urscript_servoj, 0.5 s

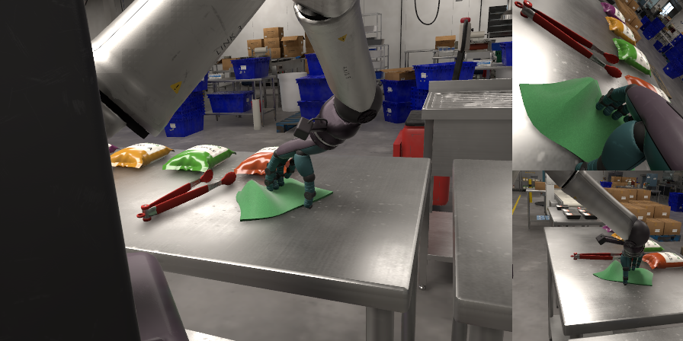R joints 90 50 34 87 28 51 -108, 385 -396 22, 15 6 -99, 91 39 16, 78, tips 15 0 124, 21 94 125, 4 94 125, -12 94 122, -27 92 108. Torso joints 677. Camera -332 -66 297, 90 -33 -27, -36 -93 -7
servoj([1.5647, 0.8667, 0.5884, 1.5233, 0.4854, 0.8979, -1.8832])
rq_move(47)
set_thumb([0.015, 0.000, 0.124])
set_index([0.021, 0.094, 0.125])
set_middle([0.004, 0.094, 0.125])
set_ring([-0.012, 0.094, 0.122])
set_little([-0.027, 0.092, 0.108])
set_torso([0.677])

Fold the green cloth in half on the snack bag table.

servoj([1.5895, 0.8794, 0.5962, 1.5268, 0.4938, 0.9092, -1.9041])
rq_move(130)
set_thumb([0.015, 0.018, 0.124])
set_index([0.021, 0.076, 0.125])
set_middle([0.004, 0.077, 0.125])
set_ring([-0.012, 0.076, 0.122])
set_little([-0.027, 0.079, 0.109])
